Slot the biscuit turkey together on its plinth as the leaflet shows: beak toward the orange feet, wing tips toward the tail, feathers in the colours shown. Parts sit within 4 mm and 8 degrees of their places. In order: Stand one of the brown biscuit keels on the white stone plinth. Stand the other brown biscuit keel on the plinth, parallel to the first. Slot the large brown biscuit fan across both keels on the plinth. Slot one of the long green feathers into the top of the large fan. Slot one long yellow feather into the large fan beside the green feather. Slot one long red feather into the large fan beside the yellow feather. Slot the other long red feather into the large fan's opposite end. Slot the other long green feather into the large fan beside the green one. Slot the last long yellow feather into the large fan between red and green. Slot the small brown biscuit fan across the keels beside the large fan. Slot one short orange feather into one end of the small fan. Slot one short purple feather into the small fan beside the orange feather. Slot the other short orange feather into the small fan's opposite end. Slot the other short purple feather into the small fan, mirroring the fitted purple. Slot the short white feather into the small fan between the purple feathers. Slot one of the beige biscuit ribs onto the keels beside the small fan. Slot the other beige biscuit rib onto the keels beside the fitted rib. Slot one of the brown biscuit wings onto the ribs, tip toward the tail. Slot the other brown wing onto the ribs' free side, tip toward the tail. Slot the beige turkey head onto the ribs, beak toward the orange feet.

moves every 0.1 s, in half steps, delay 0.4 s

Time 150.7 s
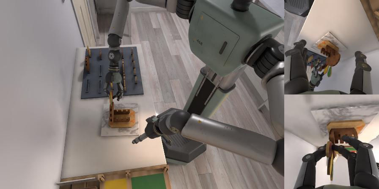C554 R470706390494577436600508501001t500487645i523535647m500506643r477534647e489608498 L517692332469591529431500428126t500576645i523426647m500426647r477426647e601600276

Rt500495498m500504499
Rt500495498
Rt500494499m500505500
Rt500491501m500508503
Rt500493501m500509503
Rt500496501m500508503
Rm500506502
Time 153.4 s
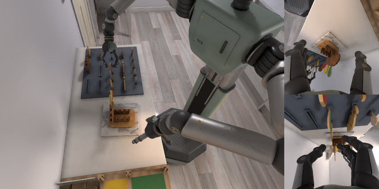C554 R461698448505571430600502509028t500475645i523535647m500521646r477534647e517604529 L517692332469591529431500428126t500576645i523426647m500426647r477426647e600599276

R496560539
R501572510
R505568489
R506556479
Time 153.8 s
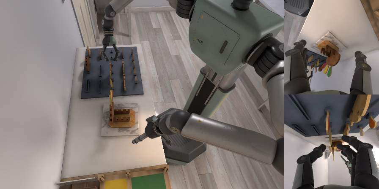C554 R459703467509569428599499512028t500475645i523535647m500521646r477534647e518605530 L518692332469591529431500428126t500576645i523426647m500426647r477426647e600599276

R506540481
R507528487
R505514493
hold
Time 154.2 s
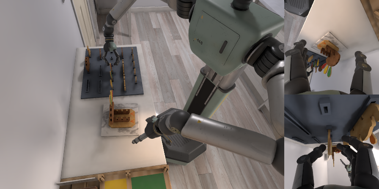C554 R459718469511568428599499514028t500475645i523535647m500521646r477534647e510608524 L517692332469591529431500428126t500576645i523426647m500426647r477426647e600599276

hold
hold
hold
hold
